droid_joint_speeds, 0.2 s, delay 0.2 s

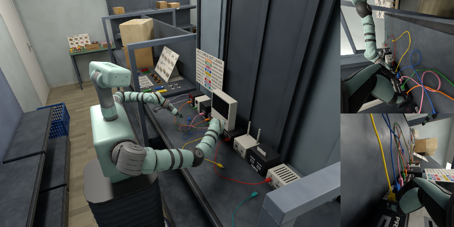R joints 65 9 -44 49 76 -47 -57, 631 72 47, 63 4 -77, -3 100 3, 3, tips 19 28 104, 13 50 106, 6 38 53. L joints 15 72 -19 130 69 -53 -22, 432 261 117, 68 18 -72, -25 97 0, 14, tips 13 -20 104, 13 -58 105, 5 -36 62. Torso joints 386. Base. Camera -6 -838 882, 27 80 -53, 93 -36 -7

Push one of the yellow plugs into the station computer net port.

[-0.01, 0.01, 0.00, 0.02, -0.01, 0.00, 0.02, 0.91, 0.002, -0.011, 0.002, -0.002, 0.005, -0.002, 0.000, 0.000, 0.000, -0.01, 0.00, 0.01, 0.01, 0.00, 0.00, 0.00, 0.83, 0.000, 0.000, 0.000, 0.000, 0.000, 0.000, 0.000, 0.000, 0.000, 0.000, 0.000, 0.000, 0.00]
